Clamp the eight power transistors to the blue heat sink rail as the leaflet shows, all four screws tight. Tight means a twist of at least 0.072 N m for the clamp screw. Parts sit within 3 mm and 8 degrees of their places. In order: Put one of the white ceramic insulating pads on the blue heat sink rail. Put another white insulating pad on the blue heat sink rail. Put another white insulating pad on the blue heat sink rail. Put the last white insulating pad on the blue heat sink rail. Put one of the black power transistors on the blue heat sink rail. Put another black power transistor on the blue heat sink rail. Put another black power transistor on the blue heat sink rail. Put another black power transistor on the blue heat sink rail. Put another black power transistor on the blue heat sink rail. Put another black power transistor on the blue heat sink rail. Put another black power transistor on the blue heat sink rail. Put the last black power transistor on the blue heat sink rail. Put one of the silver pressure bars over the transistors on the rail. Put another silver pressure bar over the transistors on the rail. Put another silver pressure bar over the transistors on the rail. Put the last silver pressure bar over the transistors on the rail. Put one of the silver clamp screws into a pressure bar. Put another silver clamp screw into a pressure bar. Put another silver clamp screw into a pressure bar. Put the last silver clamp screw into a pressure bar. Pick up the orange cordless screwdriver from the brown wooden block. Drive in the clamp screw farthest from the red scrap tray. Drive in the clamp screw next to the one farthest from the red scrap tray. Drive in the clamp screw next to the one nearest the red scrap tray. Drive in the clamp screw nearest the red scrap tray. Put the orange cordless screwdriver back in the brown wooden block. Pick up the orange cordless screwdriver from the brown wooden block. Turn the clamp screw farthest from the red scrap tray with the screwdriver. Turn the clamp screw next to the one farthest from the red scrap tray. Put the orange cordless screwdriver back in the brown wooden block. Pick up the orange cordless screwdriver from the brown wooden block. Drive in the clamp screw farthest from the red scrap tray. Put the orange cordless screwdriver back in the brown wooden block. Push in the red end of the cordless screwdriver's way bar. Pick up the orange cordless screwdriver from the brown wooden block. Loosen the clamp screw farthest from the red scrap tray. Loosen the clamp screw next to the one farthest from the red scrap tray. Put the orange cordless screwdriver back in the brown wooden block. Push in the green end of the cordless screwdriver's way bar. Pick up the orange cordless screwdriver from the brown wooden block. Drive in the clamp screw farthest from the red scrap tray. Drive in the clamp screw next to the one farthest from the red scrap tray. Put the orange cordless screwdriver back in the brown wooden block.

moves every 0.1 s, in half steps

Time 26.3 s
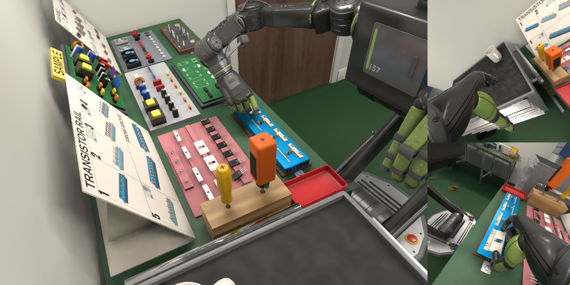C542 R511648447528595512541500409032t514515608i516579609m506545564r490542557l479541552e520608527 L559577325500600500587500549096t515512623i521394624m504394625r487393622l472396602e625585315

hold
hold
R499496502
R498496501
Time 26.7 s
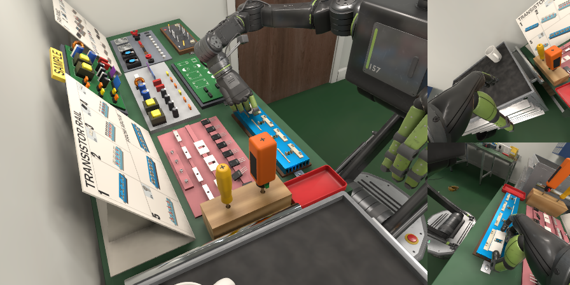C542 R511648448528595512541500409032t514515608i516579609m506545564r490542557l479541552e520608527 L559577325500600500587500549096t515512623i521394624m504394625r487393622l472396602e625585315

R498498501
R498502499
R500504500
R499504502
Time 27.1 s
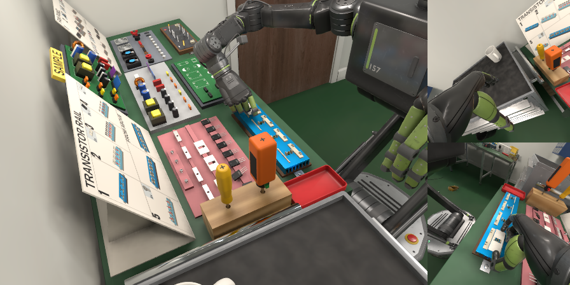C542 R511649447528595512541500409032t514515608i516579609m506545564r490542557l479541552e520608527 L559577325500600500587500549096t515512623i521394624m504394625r487393622l472396602e625585315

R499504502
R499504502t501504499
R501504502
R501504502
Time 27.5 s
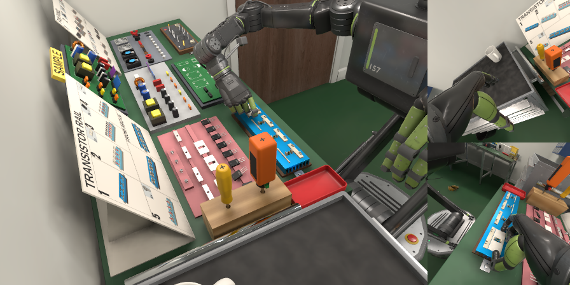C542 R511650448528595512541500409032t515515608i516579609m506545564r490542557l479541552e520608527 L559577325500600500587500549096t515512623i521394624m504394625r487393622l472396602e625585315

R503504503
R505504504
hold
hold
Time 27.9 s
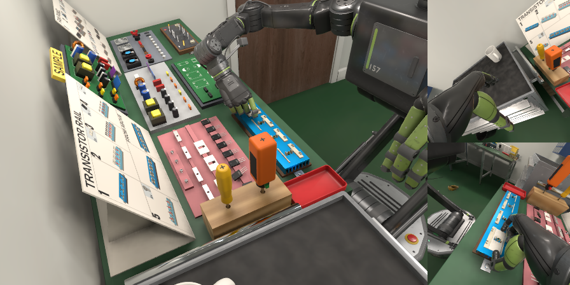C542 R511650448528595512541500409032t515516608i516580609m506545564r490542557l479541552e521608528 L559577325500600500587500549096t515512623i521394624m504394625r487393622l472396602e626585315

Rt500503500i501496499
Rt500501500i500499500
R502502501t500499502i500501502
Rt499498502i499502503
Rt499498503
hold
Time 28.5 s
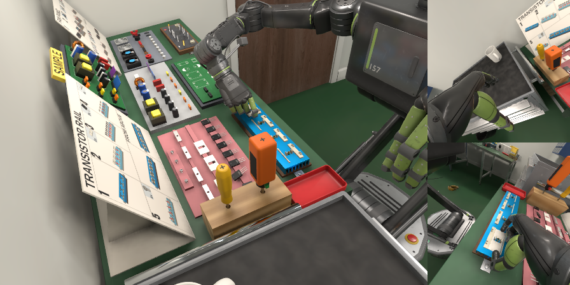C542 R511650448528595512541500409032t515515609i515579611m506545564r490542557l479541552e520608527 L559576325500600500587500549096t515512623i521394624m504394625r487393622l472396602e625585315

hold
R501504502t500497502
R501500502i500503502
R502492501t500496502
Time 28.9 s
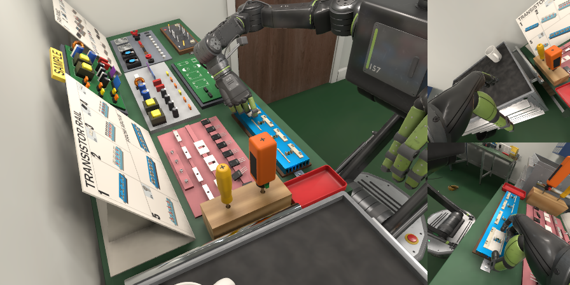C542 R511649448528595512541500409034t515514611i515581612m506545564r490542557l479541552e520608527 L559577325500600500587500549096t515512623i521394624m504394625r487393622l472396602e625585315

R501484498t499496501i500503501
R491470489t500498500i500501500m500500501r500500501l500500501
R476462476499500504500t500500499i500499499m500499505r500498503l500500503
R458466458497502510500m500500506r500497504l500499503e475484457
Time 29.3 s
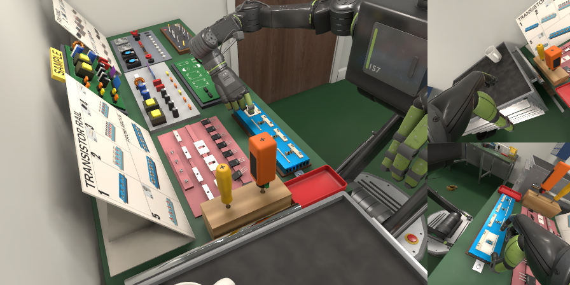C542 R506644444526596512541500409036t515512611i515582612m506544568r490541560l478541554e518607524 L559577325500600500587500549096t515512623i521394624m504394625r487393622l472396602e625585315

R443476445493502515500m500500506r500497504l500499503
R435484439493500517500m500499505r500500502
R436492437493500517500t501500500r500500502l500500502
R436500437490500518500r500500502
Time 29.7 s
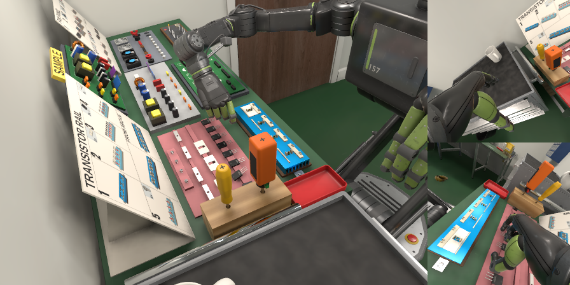C542 R490642428513599505541500409035t515512611i515582612m506543574r490539564l478540557e511606507 L559577325500600500587500549096t515512623i521394624m504394625r487393622l472396602e625585315

R436506437490500518500m500500501r500500502l500500502
R436514437492502519500e485500431
R437522439492502519500r500501501e487496431
R453532456494500513500r500501501
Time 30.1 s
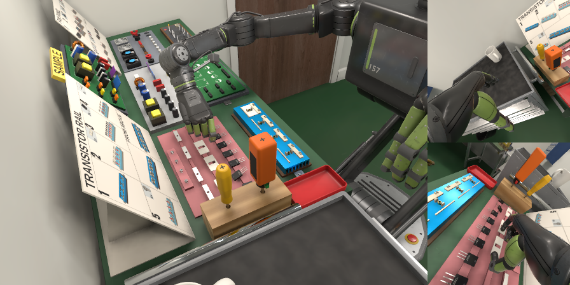C542 R477645416503600501540500408035t515512611i515582612m506543574r490540565l478540559e509606496 L559577325500600500587500549096t515512623i521394624m504394625r487393622l472396602e626585315

R472536475498500508500r500501501l501499501
R488524490
hold
hold
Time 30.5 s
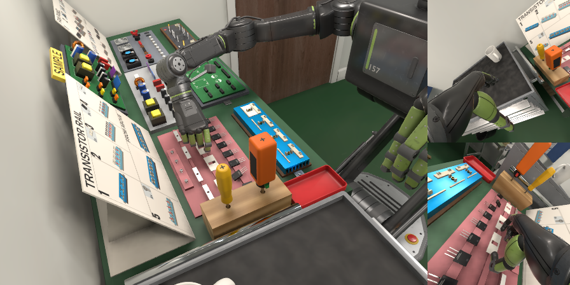C542 R475650414501600501540500408035t515512611i515582612m506543574r490540566l479539560e509607491 L559577325500600500587500549096t515512623i521394624m504394625r487393622l472396602e626585315

hold
R499510502498500501500
R499522502497500503500
R501524502
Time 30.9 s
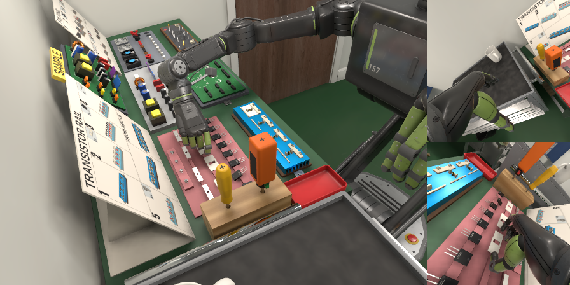C542 R474653414500600499540500408035t515512611i515582612m506543574r490540566l479539560e509609492 L559577325500600500587500549096t515512623i521394624m504394625r487393622l472396602e626585315

R503520503
R501510502
hold
Rt500500501
Ri500499501
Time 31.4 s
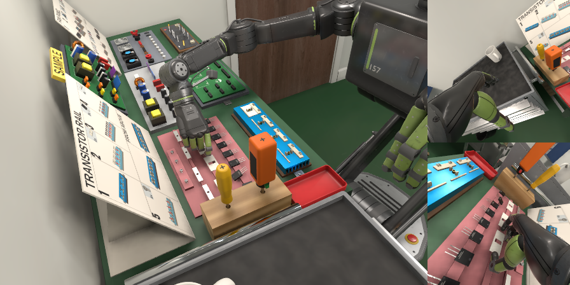C542 R474654414499600499540499408035t515512610i515582611m506543574r490540566l479539560e509610492 L559577325500600500587500549096t515512623i521394624m504394625r487393622l472396602e625585315

Rt501505496i501494496
hold
hold
Rt499501500i500499500
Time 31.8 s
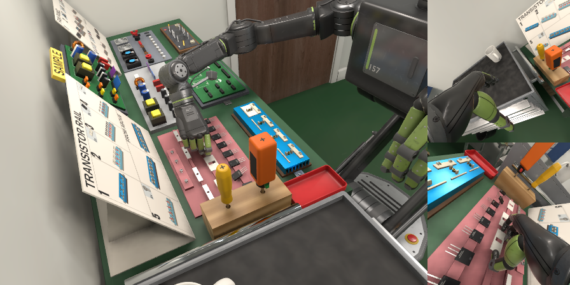C542 R474655414499600499540500408031t517515607i516580608m506543574r490540566l479539560e509610492 L559577325500600500587500549096t515512623i521394624m504394625r487393622l472396602e625585315

Rt499503500i500496500m500500498r500500498l500500498
Ri500495500m500500497r500500497
Rt500504499m500500497l501500497
R502500501i501495499m500500497r500500497
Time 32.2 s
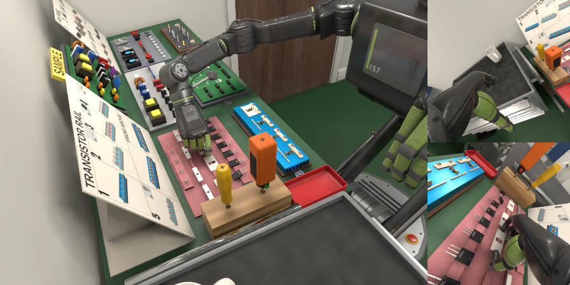C542 R474655414499600499540499408031t516515608i516579609m506543571r490540563l479539557e510610492 L559577325500600500587500549096t515512623i521394624m504394625r487393622l472396602e625585315

R502490501m500500497r500500497l501501497
R504478501
R511462505m500500497r500500497l500500498
R522452511m500500497r500501498l500500498
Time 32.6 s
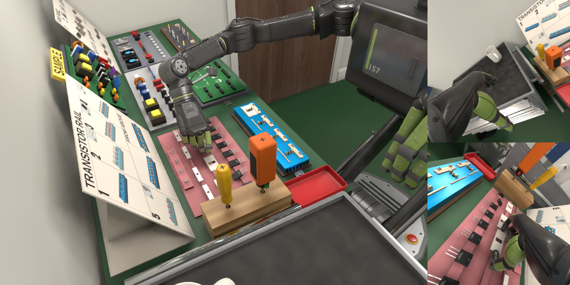C542 R475651415499600499540500408031t516515608i516580609m506543568r490540560l479540554e509609493 L559577325500600500587500549096t515512623i521394624m504394625r487393622l472396602e626585315

R546450520
R570456530m500501498r499501499l500501499e508486563
R583464536e512484571
R588474539r499501499l500501499
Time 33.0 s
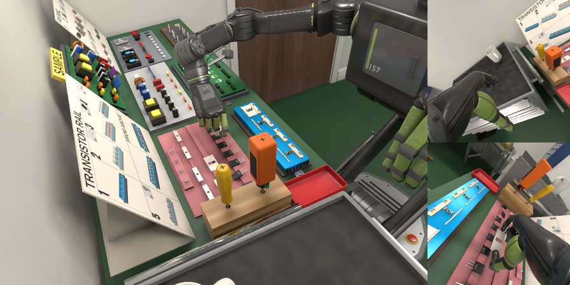C542 R489641420499600499540500408032t516515608i516580609m506544565r490541558l479540553e511605506 L559577325500600500587500549096t515512623i521394624m504394625r487393622l472396602e626585315

R593490537
R595500533
R593508532
R587516530
